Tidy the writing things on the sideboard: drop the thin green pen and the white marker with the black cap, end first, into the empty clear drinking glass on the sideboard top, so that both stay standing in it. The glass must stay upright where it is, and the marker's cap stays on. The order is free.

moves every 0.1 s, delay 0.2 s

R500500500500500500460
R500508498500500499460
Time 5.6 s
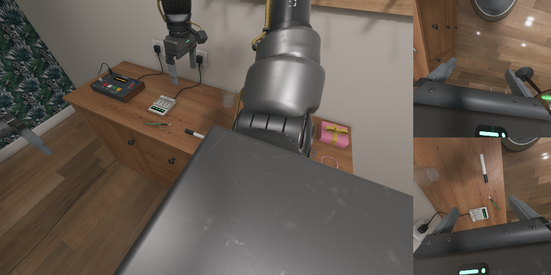C551 R479580386500600500455500410110e537496367 L412570283500600500456500410110e429476220

R500522496499500497460
R499539494498500495460
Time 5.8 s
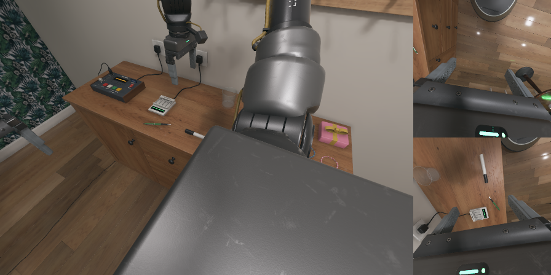C551 R479580386500600500455500410109e537496367 L412570283500600500456500410110e429476220

R499551493497500494461
R499558492496500494500
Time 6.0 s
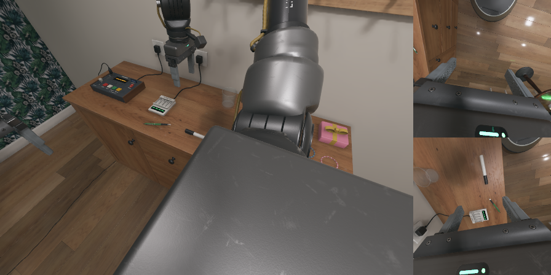C551 R479585385502600499455500410080e535497368 L412570283500600500456500410110e428476220

R500561491496500494500
R500561492497500495500
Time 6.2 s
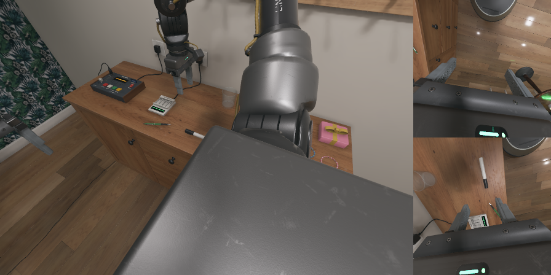C551 R479595384507600497455501410051e531500371 L412570283500600500456500410110e429476220

R500560493498500495500
R500560494498501496500
